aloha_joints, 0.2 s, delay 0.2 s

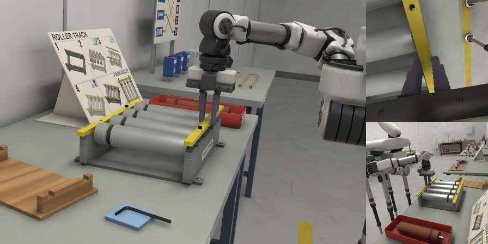R joints 90 105 -70 132 -65 94 -45, 546 -111 113, 0 0 -100, -100 -1 0, 17. Torso joints 530. Base. Camera 353 880 377, 24 -93 -27, -96 -27 9
[1.571, 1.839, -1.221, 2.302, -1.137, 1.643, -0.788, 0.16, 0.530, 0.000, 0.000, 0.000]

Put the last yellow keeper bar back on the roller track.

[1.566, 1.832, -1.235, 2.310, -1.152, 1.632, -0.781, 0.00, 0.530, 0.000, 0.000, 0.000]
